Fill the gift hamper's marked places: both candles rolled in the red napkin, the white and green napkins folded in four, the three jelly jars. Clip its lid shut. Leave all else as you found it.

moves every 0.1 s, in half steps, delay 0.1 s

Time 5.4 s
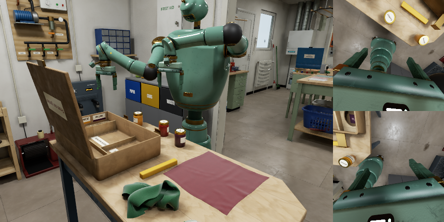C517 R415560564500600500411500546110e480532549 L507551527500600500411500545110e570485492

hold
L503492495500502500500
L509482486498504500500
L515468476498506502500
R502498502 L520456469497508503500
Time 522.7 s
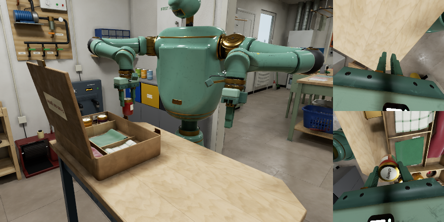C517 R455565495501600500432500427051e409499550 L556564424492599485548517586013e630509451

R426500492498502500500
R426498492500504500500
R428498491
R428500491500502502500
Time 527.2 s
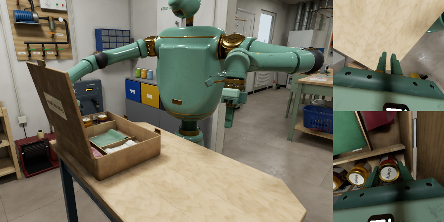C517 R390592485500600500427500432051e411518551 L556564424492599485548517586013e630509451

hold
R500498502
hold
hold
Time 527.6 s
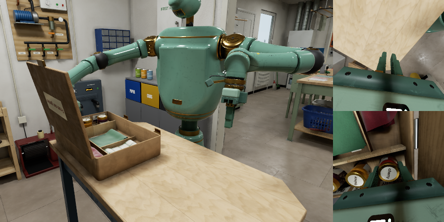C517 R390593485500600500427500432051e411518551 L556564425492599485548517586013e630509451

hold
hold
hold
R500498500500500500514
R500498500500500500507
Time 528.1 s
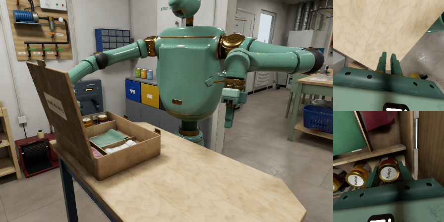C517 R390593485500600500427500432051e411518551 L556564424492599485548517586013e630509451

hold
R500500502
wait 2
R500498500
R500494500
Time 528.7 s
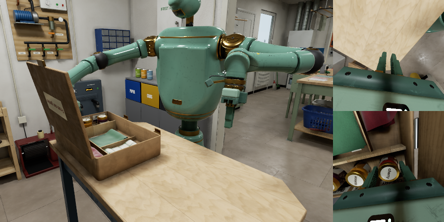C517 R390593485500600500427500432058e411518551 L556564424492599485548517586013e630509451

R500486500
R500476500
R502464500
R502452502
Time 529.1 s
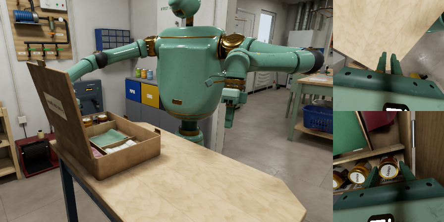C517 R390589485500600500427500432058e411517552 L556564424492599485548517586013e630509451

R502446502
R500444502496500501500
R500452502491498504500
R500466500481496508500
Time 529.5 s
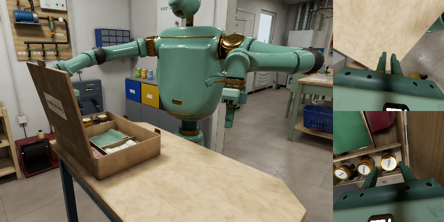C517 R390578485499600498427498432058e409512555 L556564424492599485548517586013e630509451

R502480500476494510503
R502488500472494512500
R502492500470494513496
R502490500470494513500
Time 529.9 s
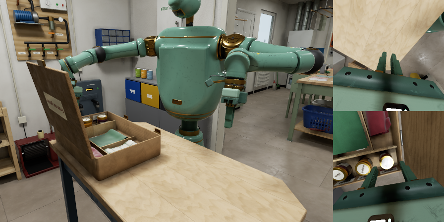C517 R390574484490597477431477431061e405511568 L556564424492599485548517586013e630509451

R504490501472492512495
R504488501470492513500
R504490499470494513500
R504490499470494513500
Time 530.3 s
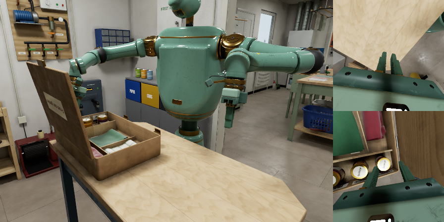C517 R391572484483589457438457435056e405513580 L556564424492599485548517586013e630509451

R504488499470494513500
R502486502470494513500
R502486502472494512500
R504486501470492513500
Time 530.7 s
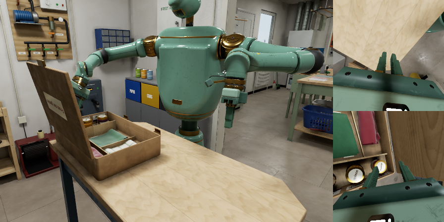C517 R391570484478578441444440442056e405514587 L556564424492599485548517586013e630509451

R506488501470492513503
R505486503470494513500
R507482503476496512500
R512478499487498505495
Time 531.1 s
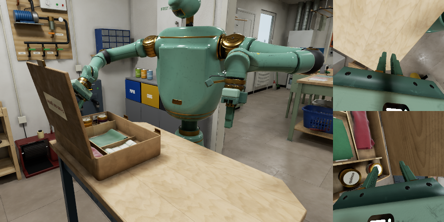C517 R392567485475561425453425454059e407515596 L556564424492599485548517586013e630509451

R514472497502500498494
R517464494515504493500
R523462493524508488500e488472464
R527460492530508487500
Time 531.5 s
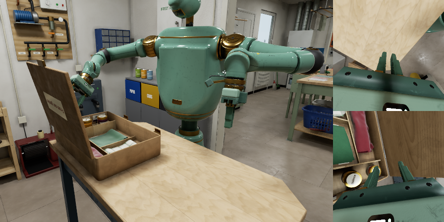C517 R396560484476564427451427452053e407514596 L556564424492599485548517586013e630509451

R525458492532508487497
R525458492532506487507
R525458492530508487500
R527458494530508487500
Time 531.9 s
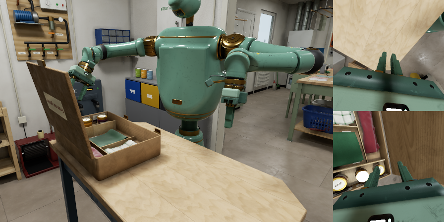C517 R401552482479580444442444441050e404508587 L556564424492599485548517586013e630509451

R528458496529508485497
R528456496529508485507
R526456496530508487507
R524460497528506488500
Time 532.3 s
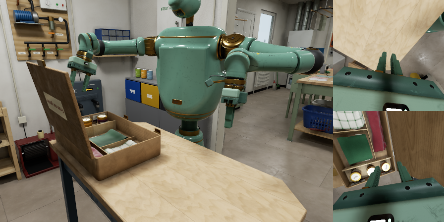C517 R406543481484592463434463435046e404502575 L556564424492599485548517586013e630509451

R522464497524506490500
R518472496519504492500
R512480497513504495500
R506490499
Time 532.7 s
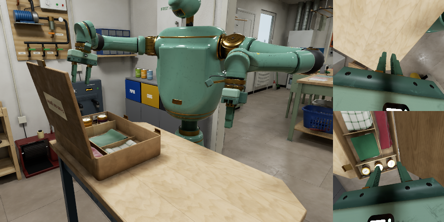C517 R410537480490597479429478433046e405494564 L556564424492599485548517586013e630509451

R502496500502500500500
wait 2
R500498502
R500498502500500500503
R499492494
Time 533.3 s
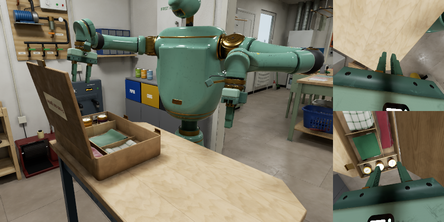C517 R411536480490598480429479433046e406493562 L556564424492599485548517586013e630509451

R499482486496500501494
R499470478494500501500
R496462472492500502500
R496456464492498502500
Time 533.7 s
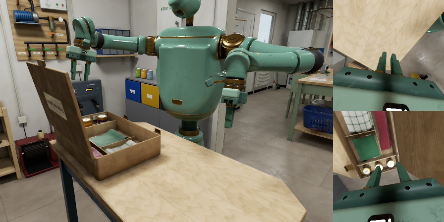C517 R410533478490597478429478433043e406492560 L556564424492599485548517586013e630509451

R495454460492498502496
R495450460490498502500
R495448460490498502500
R495450460490498502500
